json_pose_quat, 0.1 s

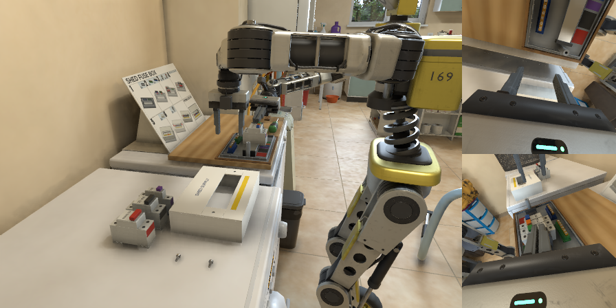R 440 -92 951, 3 93 -36, 100 -3 1, 3. L 452 137 976, 0 0 -100, -99 -16 0, 60. Base. Camera 100 948 1277, 36 -85 -39, -92 -39 -1
{"right": {"position": [0.440, -0.092, 0.951], "rotation": [0.392, -0.590, -0.577, -0.406], "gripper": 0.003}, "left": {"position": [0.452, 0.137, 0.976], "rotation": [0.001, -0.761, 0.649, 0.001], "gripper": 0.060}, "base": [0.000, 0.000, 0.000]}

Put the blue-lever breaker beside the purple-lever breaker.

{"right": {"position": [0.440, -0.093, 0.946], "rotation": [0.390, -0.593, -0.579, -0.401], "gripper": 0.006}, "left": {"position": [0.443, 0.083, 0.980], "rotation": [0.000, -0.761, 0.649, 0.000]}}
